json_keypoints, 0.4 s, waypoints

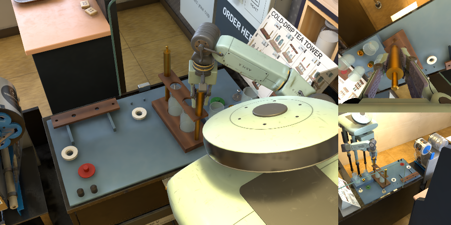R 537 -149 241, 1 -1 -100, 58 81 0, 24. Base. Camera -127 382 1111, 57 -35 -74, -53 -85 0
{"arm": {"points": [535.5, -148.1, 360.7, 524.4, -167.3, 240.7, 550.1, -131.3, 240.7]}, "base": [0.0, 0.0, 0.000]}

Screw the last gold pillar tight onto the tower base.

{"arm": {"points": [535.8, -147.4, 361.1, 520.1, -149.6, 241.0, 553.4, -148.0, 241.3]}, "base": [-0.2, 0.0, 0.000]}
